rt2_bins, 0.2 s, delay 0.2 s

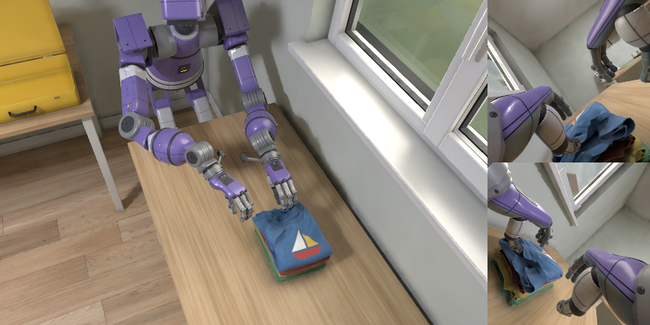R 777 -74 944, 52 4 -85, 77 41 49, 45, tips 15 17 125, 21 76 125, 4 77 125, -13 77 122. L 790 66 929, 67 -2 -74, -74 8 -67, 44, tips 15 -17 124, 21 -76 125, 4 -77 125, -12 -77 122. Base. Camera 1377 -383 2013, -56 29 -77, 42 91 3

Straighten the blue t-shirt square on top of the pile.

0 128 128 128 128 128 128 137 128 128 128 128 128 128 128 128 128 128 128 128 128 128 128 128 128 128 136 128 128 128 128 128 128 128 128 128 128 128 128 128 128 128
